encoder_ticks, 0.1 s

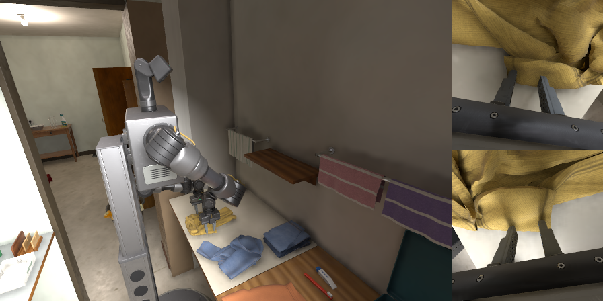R joints 44 -7 -107 74 -60 -39 70, 281 63 26, -1 8 -100, 100 7 0, 35. L joints -19 0 0 105 3 -85 -89, 280 266 27, 0 0 -100, -100 -7 0, 35. Torso joints 933. Base. Camera 0 -971 874, 34 88 -33, 92 -38 -5
2553,1972,835,2885,1367,1607,2850,35,1828,2046,2052,3239,2081,1076,1031,35,933,0,0,2048

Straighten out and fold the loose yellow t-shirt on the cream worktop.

2545,1969,827,2863,1390,1612,2827,35,1831,2043,2058,3218,2077,1095,1029,35,933,0,0,2048
